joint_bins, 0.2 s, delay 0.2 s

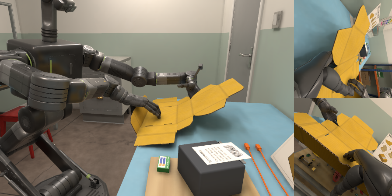R joints 93 18 -101 114 23 -68 89, 488 83 5, 25 18 -95, 86 40 31, 96, tips 16 -13 123, 21 105 124, 4 108 123, -12 107 122, -28 104 102. L joints 69 32 -19 34 107 -94 30, 625 275 90, -31 -95 5, -80 29 53, 91, tips 15 5 125, 20 -103 124, 4 -99 126, -13 -99 122, -27 -98 105. Torso joints 181. Base. Camera 841 -693 356, -39 87 -29, 91 41 0

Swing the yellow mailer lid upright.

128 128 128 126 132 129 126 255 127 128 128 128 128 128 128 127 129 128 128 128 128 128 128 128 128 128 128 128 128 128 231 128 128 128 128 129 128 128 128 128 128 128 128 128 128 128 128 128 128 128
